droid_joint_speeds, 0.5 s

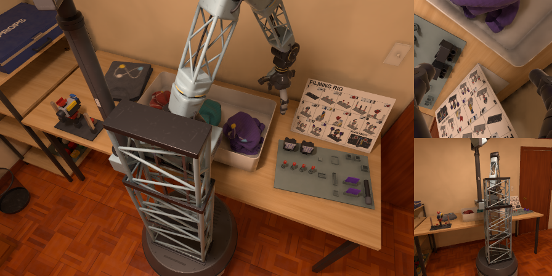R joints 38 16 5 129 -4 30 -65, 481 -285 283, 8 -6 -99, 82 57 3, 136, tips 0 -81 176, 30 124 157, 0 78 178, -30 124 157. Torso joints 579. Base. Camera -507 -310 1181, 57 22 -79, 36 -93 0

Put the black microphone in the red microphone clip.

[0.56, 0.35, -0.16, -0.62, 0.17, 0.36, -0.43, 0.10, 0.000, 0.000, 0.000, 0.000, 0.000, 0.000, 0.000, 0.000, 0.000, 0.000, 0.000, 0.000, 0.000, 0.000, 0.000, 0.000]
